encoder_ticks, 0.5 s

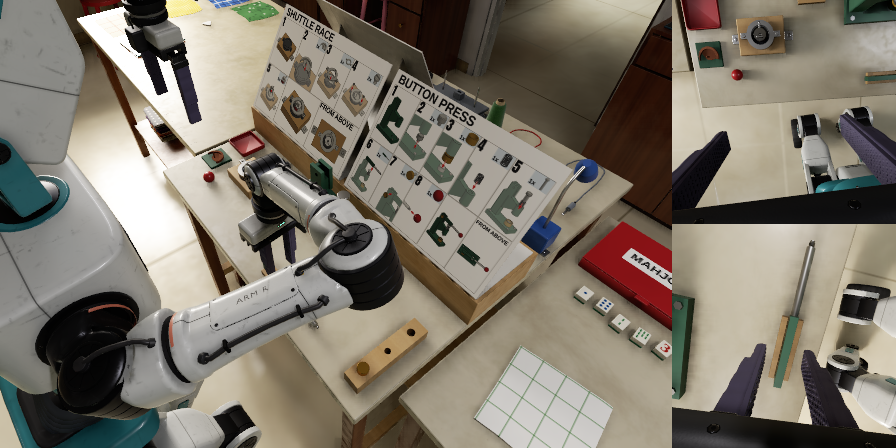R joints 108 26 -110 113 101 -73 172, 382 -78 86, -1 0 -100, -100 -1 1, 42. L joints -23 140 50 102 138 -93 45, 379 224 344, 0 0 -100, 0 -100 0, 128. Torso joints 305. Base. Camera 107 -556 833, 44 49 -75, 74 -67 0
3275,2344,792,3331,3196,1220,4002,42,1791,3646,2613,3208,3613,994,2561,128,305,0,0,2048

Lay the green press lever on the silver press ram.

3457,2232,555,3349,3334,1455,4008,42,1791,3644,2612,3210,3612,995,2561,128,305,0,0,2048
